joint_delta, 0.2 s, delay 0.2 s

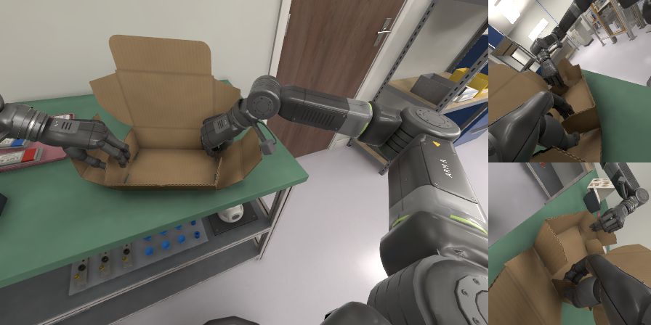R joints 97 63 -85 110 88 -54 -38, 530 -227 50, 37 -17 -91, 24 97 -9, 0, tips 15 40 124, 24 54 125, 6 51 125, -10 43 56, -22 42 50. L joints 86 20 -61 60 115 -83 -76, 580 25 69, 4 -29 -96, 35 90 -26, 29, tips 15 -25 124, 23 -68 126, 6 -68 125, -10 -40 66, -21 -39 59. Torso joints 181. Base. Head -32 38. Camera 149 -46 443, 56 -41 -72, -52 -85 9

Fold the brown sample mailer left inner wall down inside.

R499499499499500500498500t500517493i498490496m500497498r500500500l500500500 L510473496451508459472485t500493500i500510500m500508500r500500500l500500500 B500500500
